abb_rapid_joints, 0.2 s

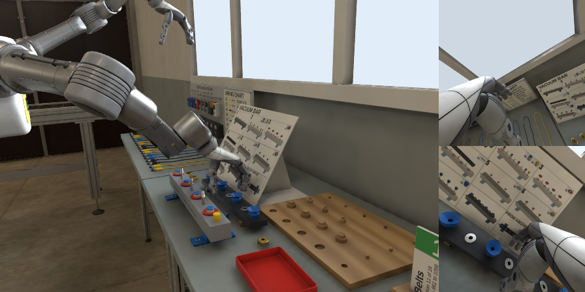R joints 43 79 -75 110 27 -46 85, 612 -435 39, 0 0 -100, 98 -20 0, 71, tips 11 7 134, 25 95 135, 6 94 135, -12 96 131. L joints 112 37 -67 69 -102 90 -124, 674 -30 506, 0 0 -100, -100 0 0, 104, tips 9 10 133, 25 -112 135, 6 -113 135, -11 -113 131. Torso joints 753. Camera 85 -1242 415, 51 82 -24, 84 -54 -5
T_ROB_R: MoveAbsJ [42.5,78.8,-75.4,110.3,27.4,-46.3,85.1], vmax, fine, tool0;
T_ROB_R: g_MoveTo 71.3;
T_ROB_R: Set_thumb [11.5,7.2,133.8];
T_ROB_R: Set_index [24.8,94.9,135.2];
T_ROB_R: Set_middle [6.1,94.3,135.5];
T_ROB_R: Set_ring [-11.7,95.8,131.1];
T_ROB_L: MoveAbsJ [111.5,36.5,-67.1,68.9,-101.6,89.9,-124.0], vmax, fine, tool0;
T_ROB_L: g_MoveTo 103.7;
T_ROB_L: Set_thumb [8.8,9.9,133.1];
T_ROB_L: Set_index [24.9,-112.5,134.8];
T_ROB_L: Set_middle [6.5,-112.6,135.3];
T_ROB_L: Set_ring [-11.4,-113.2,131.3];
Set_torso [753.1];

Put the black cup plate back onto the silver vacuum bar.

T_ROB_R: MoveAbsJ [41.9,78.2,-75.3,109.6,26.6,-46.0,85.4], vmax, fine, tool0;
T_ROB_R: g_MoveTo 71.6;
T_ROB_R: Set_thumb [11.5,6.8,134.2];
T_ROB_R: Set_index [24.8,95.0,135.2];
T_ROB_R: Set_ring [-11.8,95.6,131.1];
